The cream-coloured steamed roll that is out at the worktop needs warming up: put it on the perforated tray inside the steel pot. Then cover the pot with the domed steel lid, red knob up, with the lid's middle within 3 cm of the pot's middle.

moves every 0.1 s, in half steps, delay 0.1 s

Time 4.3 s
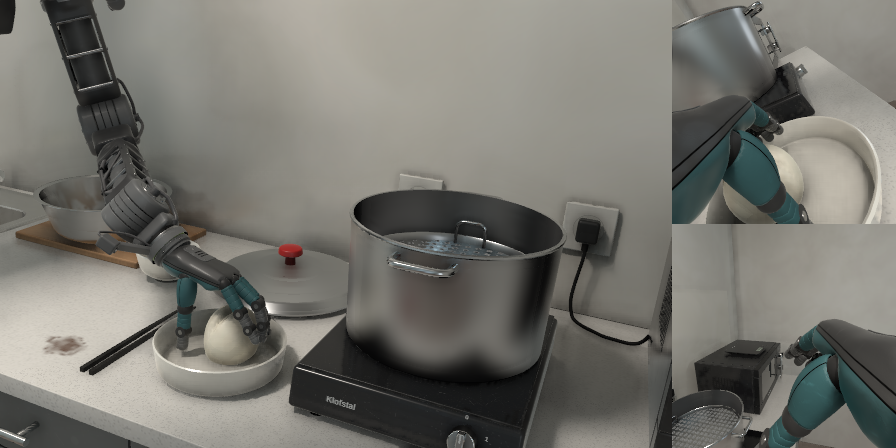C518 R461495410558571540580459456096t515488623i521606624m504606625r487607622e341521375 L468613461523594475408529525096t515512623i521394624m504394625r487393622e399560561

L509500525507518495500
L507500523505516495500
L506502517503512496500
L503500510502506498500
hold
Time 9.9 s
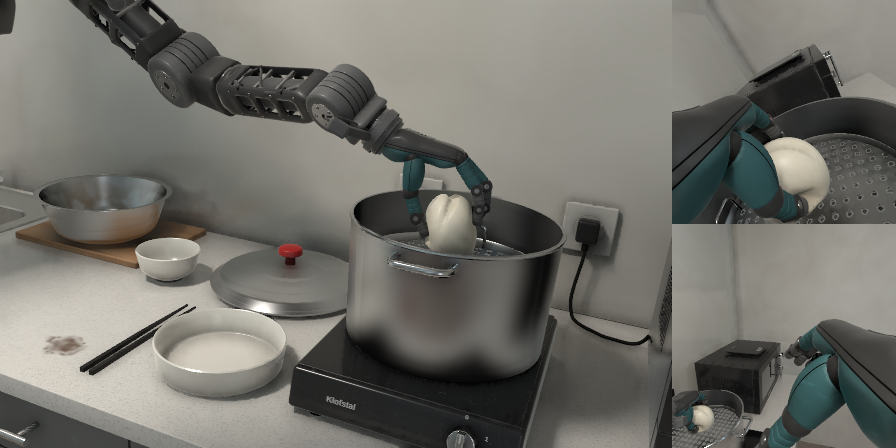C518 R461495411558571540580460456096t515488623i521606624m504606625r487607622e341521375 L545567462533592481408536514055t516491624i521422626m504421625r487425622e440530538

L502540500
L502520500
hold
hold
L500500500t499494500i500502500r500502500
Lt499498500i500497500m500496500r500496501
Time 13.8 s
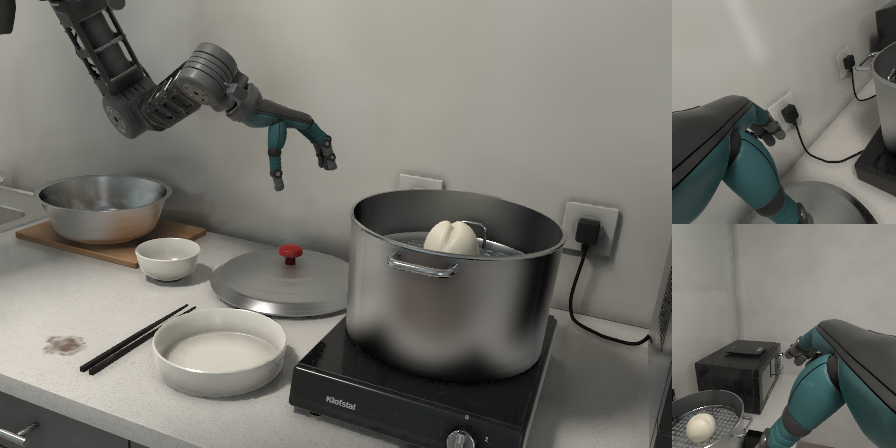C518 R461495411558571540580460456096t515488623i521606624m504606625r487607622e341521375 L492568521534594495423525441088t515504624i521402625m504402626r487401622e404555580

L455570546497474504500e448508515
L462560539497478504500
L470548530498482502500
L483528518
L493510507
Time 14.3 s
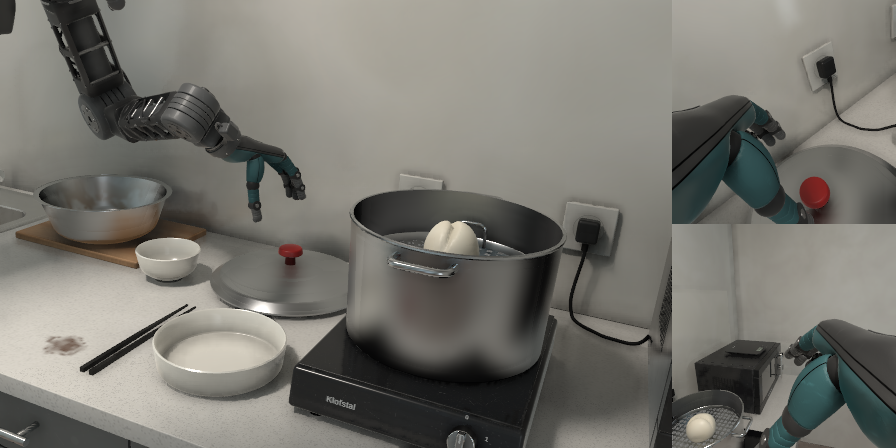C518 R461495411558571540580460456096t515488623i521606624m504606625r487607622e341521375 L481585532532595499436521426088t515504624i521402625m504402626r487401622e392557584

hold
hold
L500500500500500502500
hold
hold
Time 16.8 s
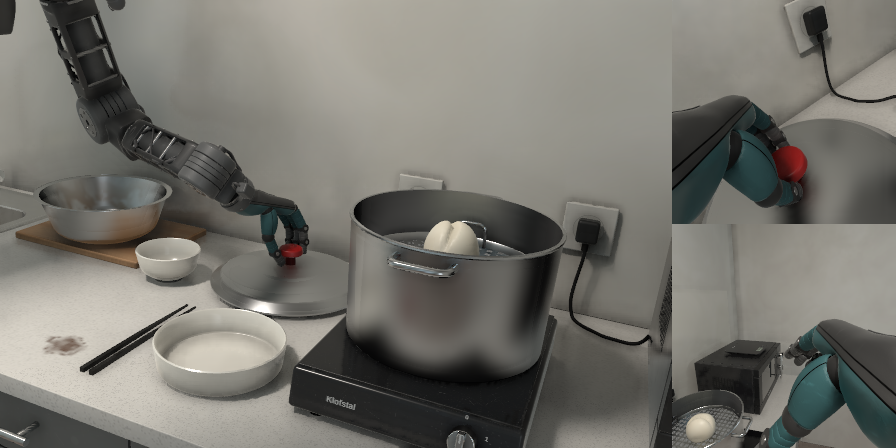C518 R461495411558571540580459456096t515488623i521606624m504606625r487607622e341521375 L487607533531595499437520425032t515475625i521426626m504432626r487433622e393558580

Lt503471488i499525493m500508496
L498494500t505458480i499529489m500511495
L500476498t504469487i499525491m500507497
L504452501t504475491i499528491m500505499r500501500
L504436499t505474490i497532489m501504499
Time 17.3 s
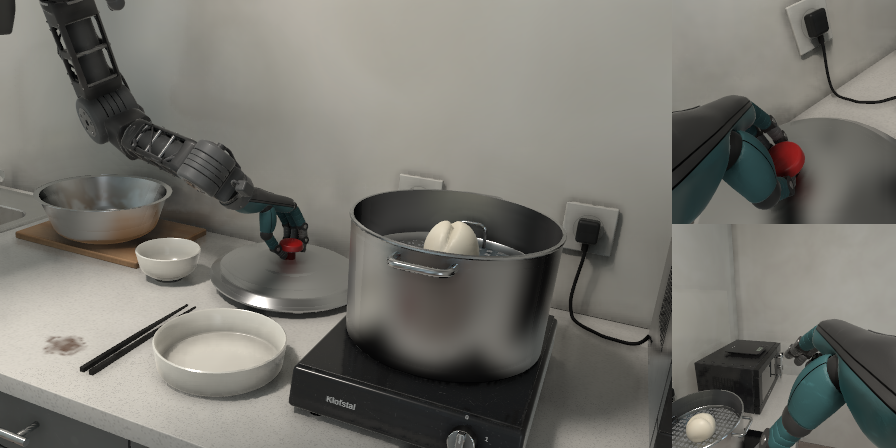C518 R461495411558571540580460456096t515488623i521606624m504606625r487607622e341521375 L487605533531595499437520425017t514466621i523427625m504440622r487437621e393558580

L504420499t506471487i497535487m501505498e513494508
L507404495e522494505
L511394493500502498500e528492502
L512392489500506500500t505471488e531492498
L512394489500510500500e534490499
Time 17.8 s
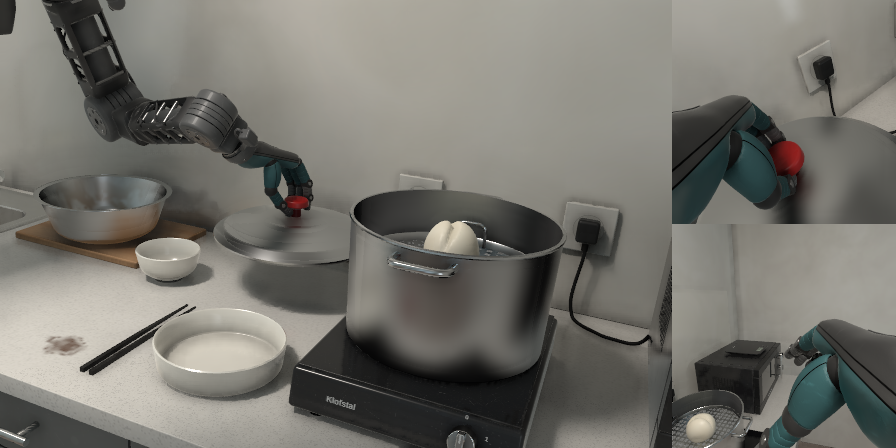C518 R461495411558571540580459456096t515488623i521606624m504606625r487607622e341521375 L489583532532595499437520425017t515465621i520427625m504440623r487438621e396557581

L514392488500512500500e539490497
L514394486500512500500e543488494
L514394484500514500500
L516400484500512500500
L516408486500510500500
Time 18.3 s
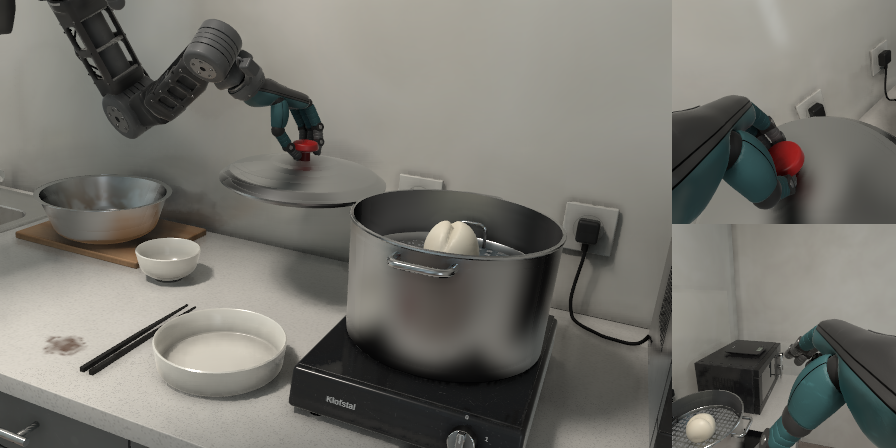C518 R461495411558571540580459456096t515488623i521606624m504606625r487607622e341521375 L492557528531595495429520433017t515465621i520427625m504440623r487438621e406554580

L512420485500510500500
L510432487500508500500t505472489m500506498
L507452493500506498500e531486492
L504474497
hold
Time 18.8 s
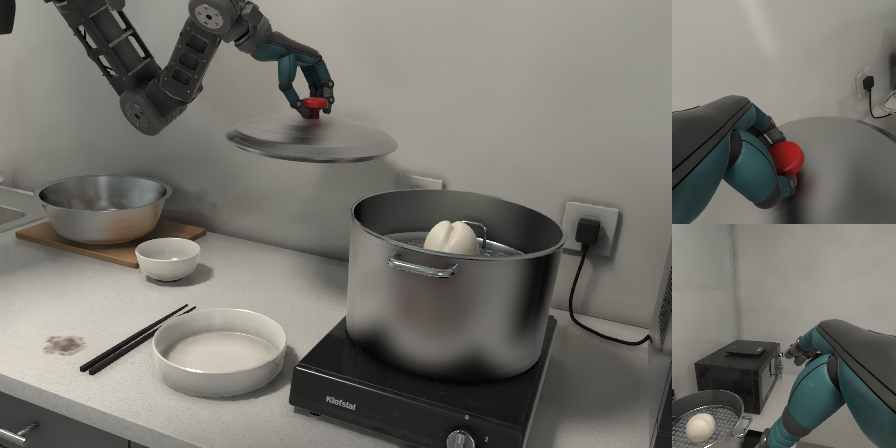C518 R461495411558571540580459456096t515488623i521606624m504606625r487607622e341521375 L494541525531595493425520438017t515465621i520427625m504440623r487438621e416551575

hold
hold
L521498477500506500500
L543498451500512500500
L563496424500518500500
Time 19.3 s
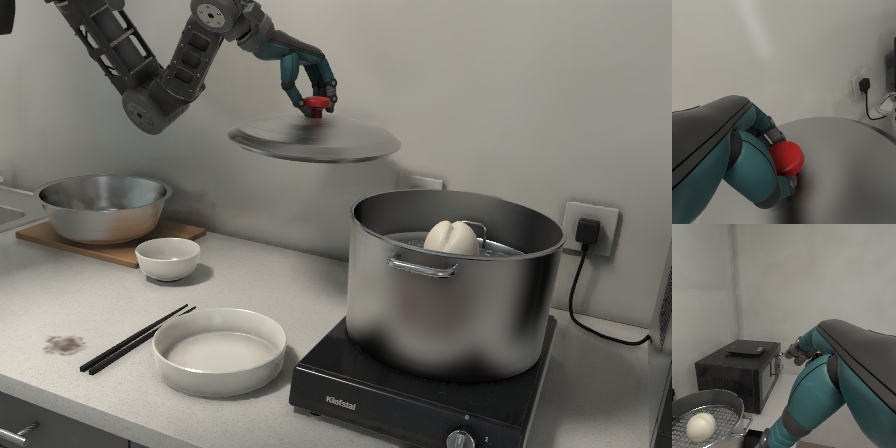C518 R461495411558571540580460456096t515488623i521606624m504606625r487607622e341521375 L497540523531595493423520440017t515466621i520427625m504440623r487438621e418550575

L570498415500522500500
L577498409500524500500t505473489i500535486e548474444
L579496408498526500500e548468446
L579494406498526500500e546464442
L577496405498526500500e543462439
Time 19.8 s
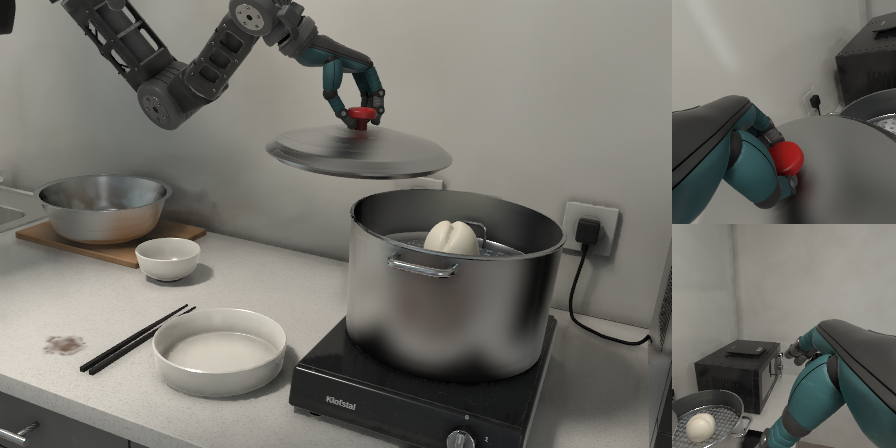C518 R461495411558571540580459456096t515488623i521606624m504606625r487607622e341521375 L515540501528595487413520456017t515466621i519428625m504441623r487438621e429545561

L577496407498524498500e541458439
L579496408498524498500e539454437
L577496411498524498500t503473489m501505497e537450436
L572496413498524500500e539440447
L563498424498522500500e540436461
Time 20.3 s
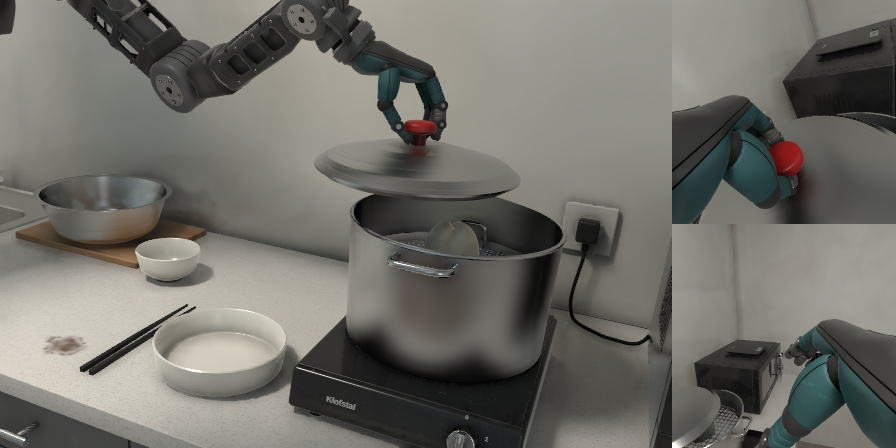C518 R461495411558571540580459456096t515488623i521606624m504606625r487607622e341521375 L534540478525595481405520475017t515466621i518428625m504441623r487438621e439534545

L555502439498522498500e531444466
L543520453e515462466
L531536464t503474490i501535486
L517546478500502500500
L507542491
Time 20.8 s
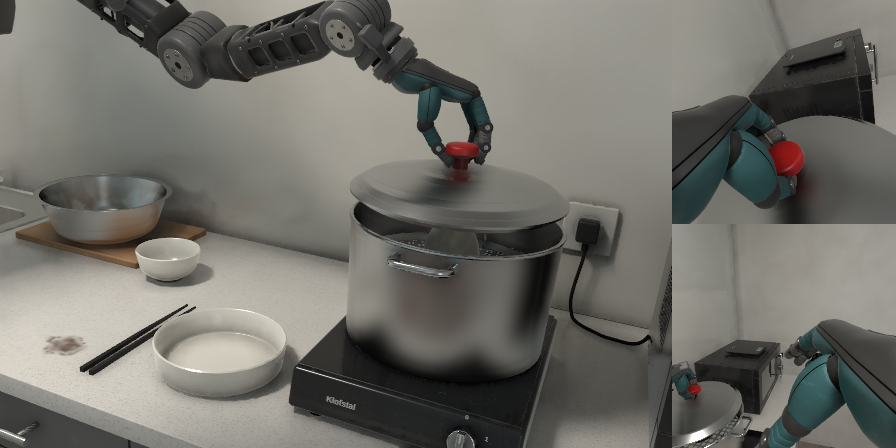C518 R461495411558571540580459456096t515488623i521606624m504606625r487607622e341521375 L545545464522595478403520486016t515465621i524428625m504441622r487437621e445521535

L502536500
L500528500t505475491i492533487r500502500
hold
L500504500t507475491m500502500r501500500
Li493535485m500503499r500499500
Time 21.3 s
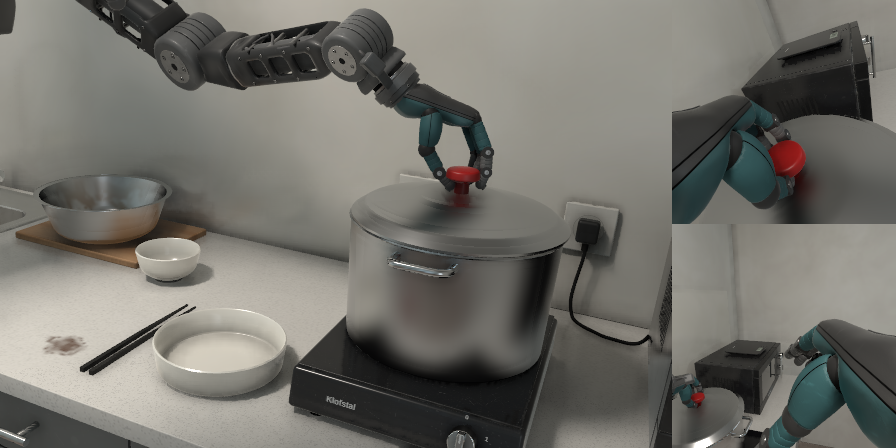C518 R461495411558571540580459456096t515488623i521606624m504606625r487607622e341521375 L546552464521595478403519487015t512465620i527428625m504442622r487439621e444522533

Lt508475491i493534486
Lt509476491i494531488
Lt504488497i496516496m500502500
L500498498t499500500i499500500m500500501
L500496498t499502500i500499500m500497500r500498500
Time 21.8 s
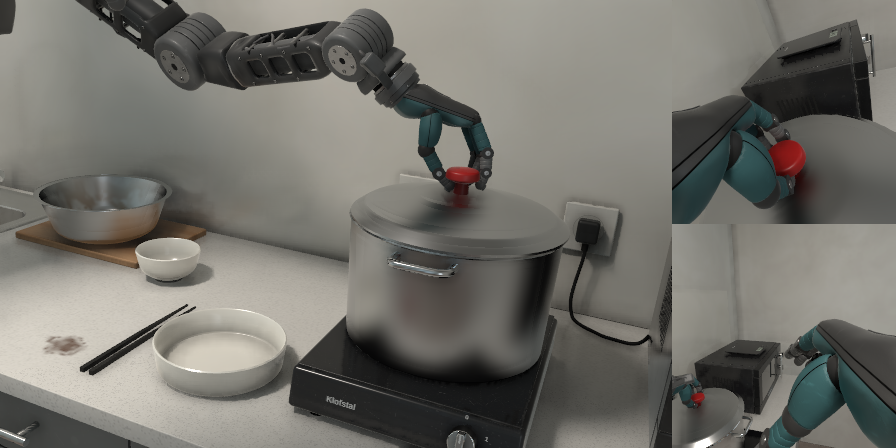C518 R461495411558571540580460456096t515488623i521606624m504606625r487607622e341521375 L546552464521595478403519487016t513465621i526427626m504442623r487438621e444522533

Lt499504501i500498500m500496500r500496500
L502494500t500513502i499492500m500484501r501485500
L502494500t502527503i498482499m500474501r500478500
L500494500t503530502i496486499m500475501r500482500
Lt502519501i496496500m500488501r500490500
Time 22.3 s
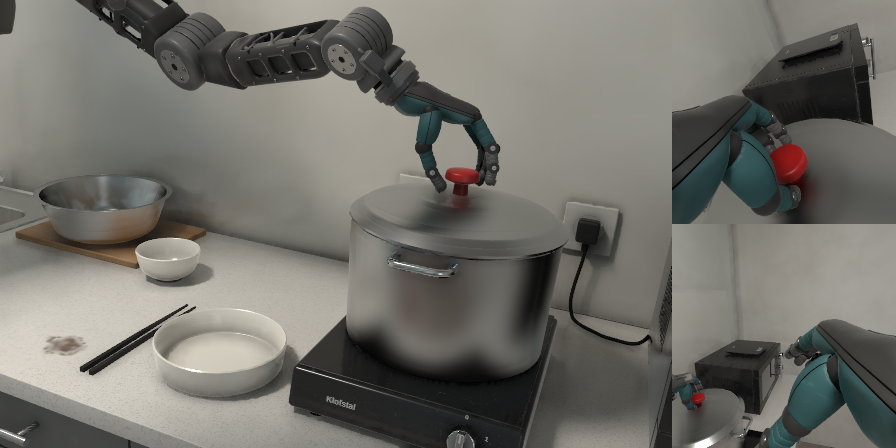C518 R461495411558571540580459456096t515488623i521606624m504606625r487607622e341521375 L546551464522595478403520487054t514484624i525412626m504420624r488419622e444522533

L497492504t502511500i497503500m500498501
L495478507
L488458511t500499500i499502500
L482440516t499495500
L475428523t499494500
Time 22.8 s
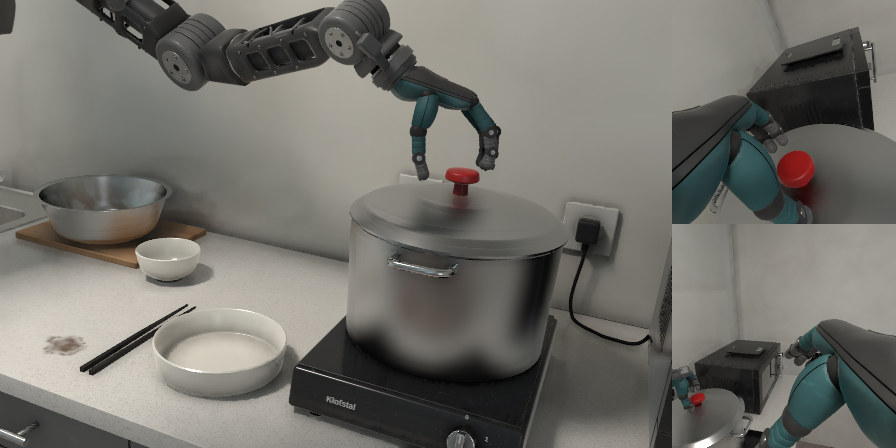C518 R461495411558571540580460456096t515488623i521606624m504606625r487607622e341521375 L544545465522595478403520487070t516498624i521413625m504413625r488413622e445522535

L466420528
L462422529
L462430527e506500531
L466440526
L471450522
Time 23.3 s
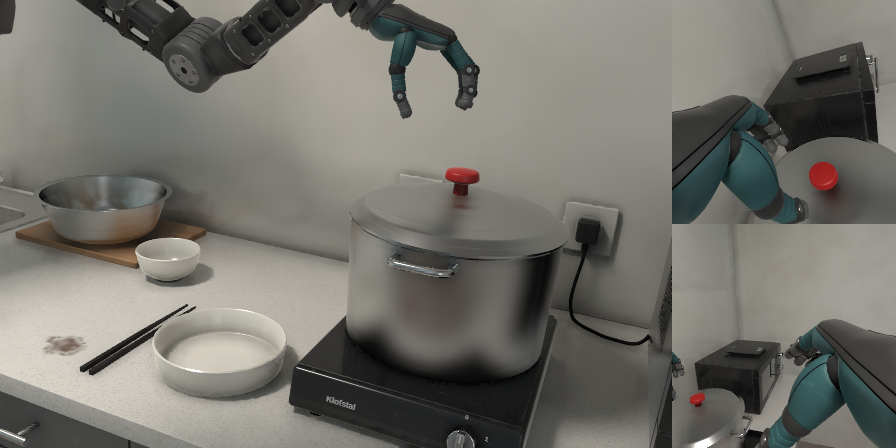C518 R461495411558571540580459456096t515488623i521606624m504606625r487607622e341521375 L536526472523595478403520487065t515494624i521413625m504414625r488413622e446524542

L478464515
L489482507
hold
hold
hold
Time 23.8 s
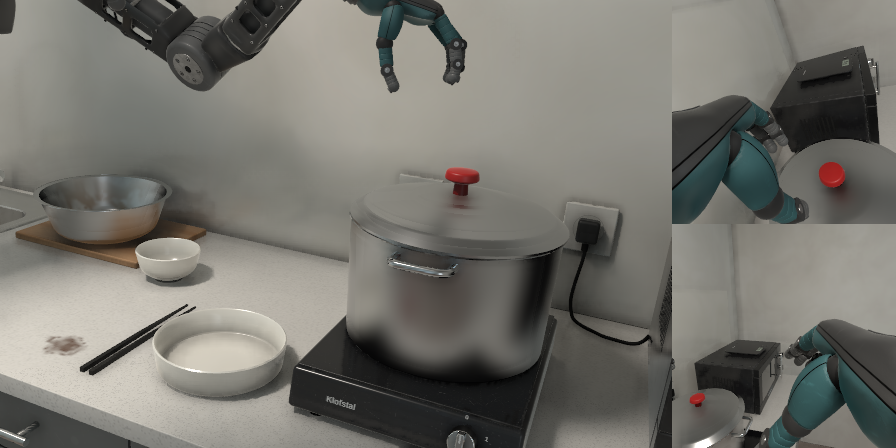C518 R461495411558571540580459456096t515488623i521606624m504606625r487607622e341521375 L532520475522595478403520487065t515494624i521413625m504414625r488413622e446523544

hold
hold
hold
hold
hold
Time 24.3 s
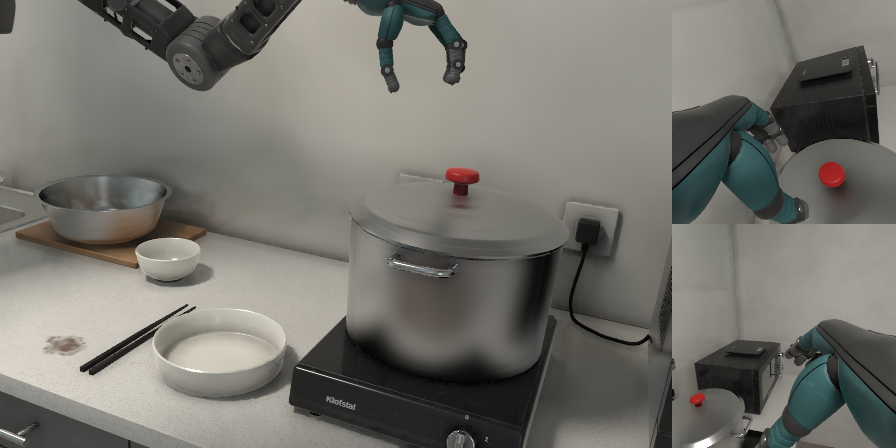C518 R461495411558571540580459456096t515488623i521606624m504606625r487607622e341521375 L532520475522595478403520487065t515494624i521413625m504414625r488413622e446523544

done
